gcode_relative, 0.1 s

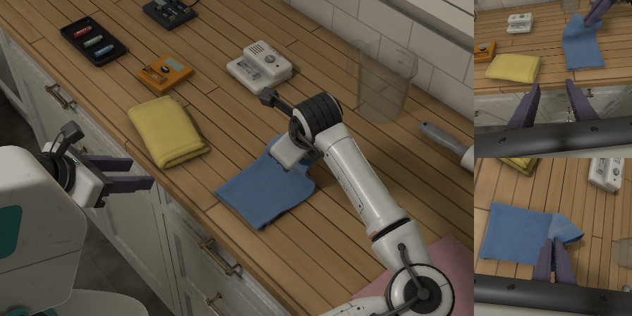R 539 -345 96, 48 13 -87, 69 -66 29, 7. L 436 -68 139, 58 -50 -65, -66 -76 0, 50. Camera -299 -338 1033, 66 8 -75, 8 -100 -3

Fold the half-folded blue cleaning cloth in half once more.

T1 G91 G1 X-12.7 Y11.0 Z-1.7 A-2.2 B-2.4 C-0.2 S4.9
